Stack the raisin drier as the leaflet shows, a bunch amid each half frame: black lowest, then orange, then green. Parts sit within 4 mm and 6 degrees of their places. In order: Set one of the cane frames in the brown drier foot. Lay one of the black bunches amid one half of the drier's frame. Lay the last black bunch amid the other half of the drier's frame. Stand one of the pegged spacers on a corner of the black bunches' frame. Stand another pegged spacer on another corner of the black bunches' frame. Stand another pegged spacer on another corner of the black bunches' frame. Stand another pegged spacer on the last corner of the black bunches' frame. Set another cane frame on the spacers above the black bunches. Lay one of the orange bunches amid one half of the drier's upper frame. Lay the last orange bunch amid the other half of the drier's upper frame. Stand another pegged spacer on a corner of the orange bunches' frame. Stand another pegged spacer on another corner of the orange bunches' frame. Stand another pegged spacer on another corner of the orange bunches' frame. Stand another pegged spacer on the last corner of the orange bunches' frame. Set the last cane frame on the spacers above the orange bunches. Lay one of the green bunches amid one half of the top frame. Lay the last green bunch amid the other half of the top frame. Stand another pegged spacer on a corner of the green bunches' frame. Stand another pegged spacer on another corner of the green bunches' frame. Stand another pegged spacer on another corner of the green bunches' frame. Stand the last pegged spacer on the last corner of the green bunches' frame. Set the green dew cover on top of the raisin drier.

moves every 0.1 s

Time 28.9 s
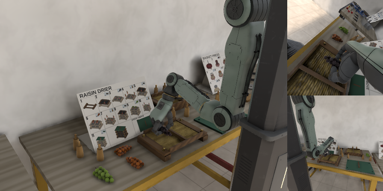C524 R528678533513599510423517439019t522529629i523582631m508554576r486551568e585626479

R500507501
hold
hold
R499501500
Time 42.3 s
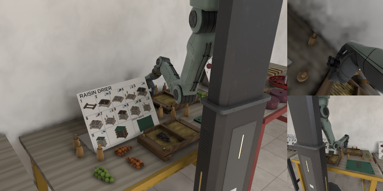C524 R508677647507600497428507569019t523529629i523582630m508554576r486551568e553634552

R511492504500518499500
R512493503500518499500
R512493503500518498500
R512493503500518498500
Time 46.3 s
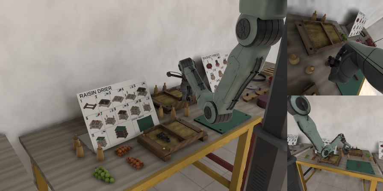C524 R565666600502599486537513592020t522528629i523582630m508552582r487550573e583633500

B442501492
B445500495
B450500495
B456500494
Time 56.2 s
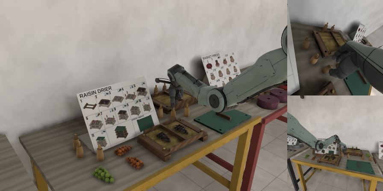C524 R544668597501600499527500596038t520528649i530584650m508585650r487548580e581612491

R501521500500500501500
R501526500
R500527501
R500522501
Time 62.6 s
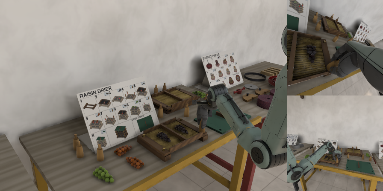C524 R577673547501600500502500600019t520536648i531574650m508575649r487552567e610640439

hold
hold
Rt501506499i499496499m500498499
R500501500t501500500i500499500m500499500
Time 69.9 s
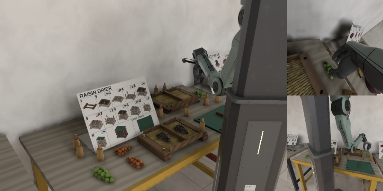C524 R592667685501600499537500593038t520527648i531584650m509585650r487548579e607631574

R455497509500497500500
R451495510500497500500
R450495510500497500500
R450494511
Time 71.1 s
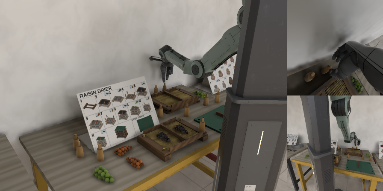C524 R539667696501600499528501596038t520527648i531584650m509585650r487548579e581614592

hold
hold
hold
R500511500
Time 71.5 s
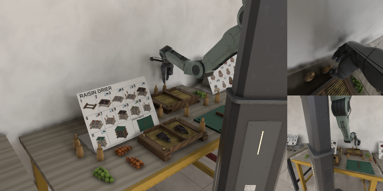C524 R539668696501600499527501596038t520527648i531584650m509585650r487548579e581614592

R500522500
R501527499
R501527499
R501523499
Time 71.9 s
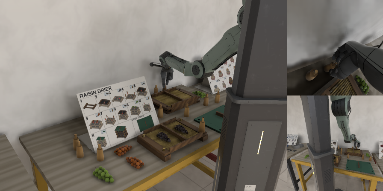C524 R539679696501600499527501596038t520527648i531584650m509585650r487548579e581614592

R500516499
R500509500
R500505500
R500502500
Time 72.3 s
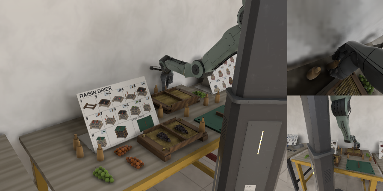C524 R539684695501600499527501596038t520527648i531584650m509585650r487548579e581613593

hold
hold
Rt500503500i500495500m500496500
Rt500504500i500494500m500495500
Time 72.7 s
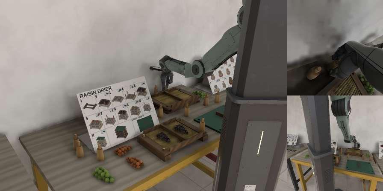C524 R539684695501600499527501596034t520529648i531582650m509583650r487548579e581613592

Rt500504500i500493500m500495500
Rt500504500i500493500m500495500
Rt500503500i500493500m500495500
Rt499504500i500493499m500495500
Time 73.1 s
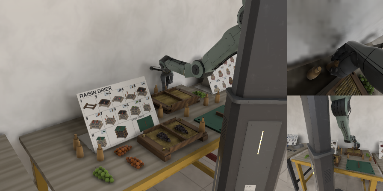C524 R539684695501600499527501596023t520533649i531574651m509576650r487548579e581613592

Rt500499500i499498499m500495500
Rt500499500m500494500
Rt501505499i499496499m500499499
Rt501512498i499494499m499499498r500500497
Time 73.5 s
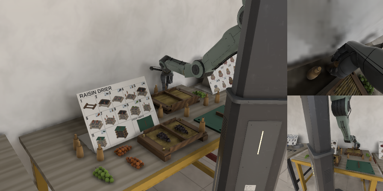C524 R539684695501600499527501596022t520532649i531572650m509573650r487548579e581613592

Rm499499498r500500496
Ri499494499m500497499
Ri499493498m500496499r500500497
R500495500r500500497
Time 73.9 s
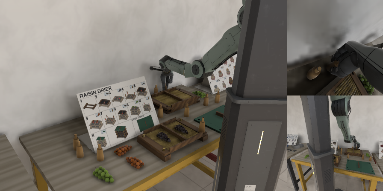C524 R539684695501600499527501596020t519533649i531572650m508574650r487548574e581613592

R499484499t501510498r500500497
R498474495500498500500t501511497r500501497
R498471488500494499500t501512497i499493498r500501497
R499471483500492499500t501514496i499492497m500495498r500501497
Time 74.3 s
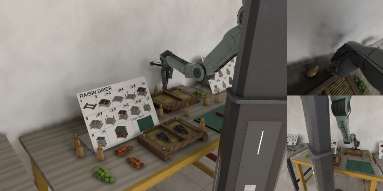C524 R539673692501600500522500598020t519534649i531572650m508574650r487549570e583617589

R498473476500489500500r500501497
R498477468499486500500t501513497
R497483461499484500500r500502498
R497488457499482500500
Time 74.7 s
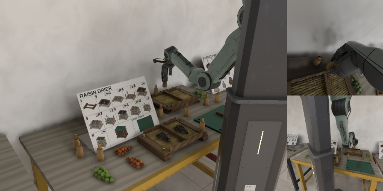C524 R538663677501600500501500600019t519534649i531571650m508574650r487551567e588625578

R498492456499481500500
R498496457499481500500
R498499457499481500500
R497499458499481500500
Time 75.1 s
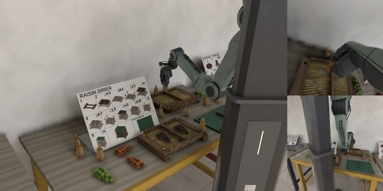C524 R537661658501600501472499596019t519534649i531571650m508574650r487552567e596633565

R497499458499482500500
R497499458499482500500
R497499457499481500500
R497499457499481500500
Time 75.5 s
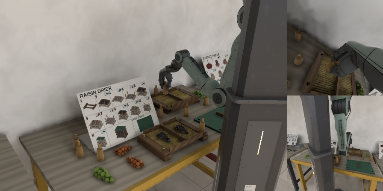C524 R536660639501600502447499585019t519534649i531571650m508574650r487552567e602637553

R497499457499481500500
R497499457499481500500
R497499457499481500500
R498499457499481500500
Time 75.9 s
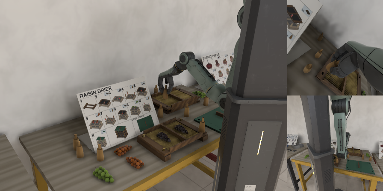C524 R535660620501600502425499566019t519534649i531571650m508574650r487552567e609639544

R497499456499481500500
R496498457499481500500t503513497m500496499
R495498457498481500500
R495498458498482500500
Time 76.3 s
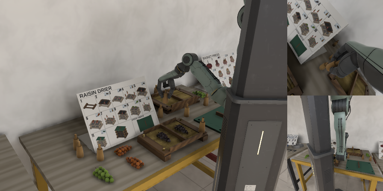C524 R534659601500600502410500543019t520534649i532571650m508573650r487552567e614640537

R496498458499482500500
R497498456499481500500
R498497456499481500500
R498498457499481499500i498491497
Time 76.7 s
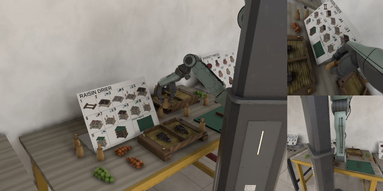C524 R533657582500600503401500516019t520534649i532571650m508573650r487552567e618640532

R497498458499481500500
R497499458498481500500
R497499458498481500500
R496498458499481500500
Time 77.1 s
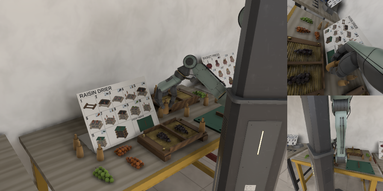C524 R532656564500600502401500487019t520534649i531571650m508573650r487552567e622640530

R495498457499481500500
R495499456499481500500
R496499456499481500500
R497498456499482500500
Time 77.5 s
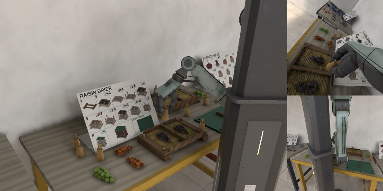C524 R530655546500600503408501460019t520534649i531571650m508573650r487552567e623640530

R497498456498482500500
R497498456498481500500
R496500457499481500500
R496503457499481500500
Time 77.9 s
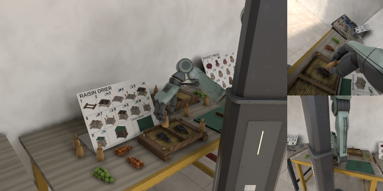C524 R529655527499600503423501436019t520534649i531571650m508573650r487552567e621640532

R496506457499481500500
R497508457499481500500
R497513460498483499500
R497520467498486500500
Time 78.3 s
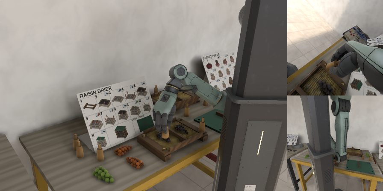C524 R528660510499600502443501418019t520534649i531571650m508573650r487552567e617640533

R498524477499490500500
R499523489499495500500
R499518497
R500511499
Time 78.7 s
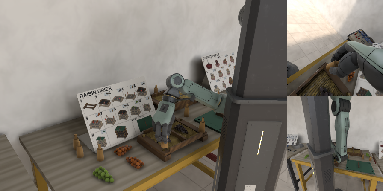C524 R527668505499600501448501414019t520534649i531571650m508573650r487552567e618640533

R500506499
hold
hold
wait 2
R499501500
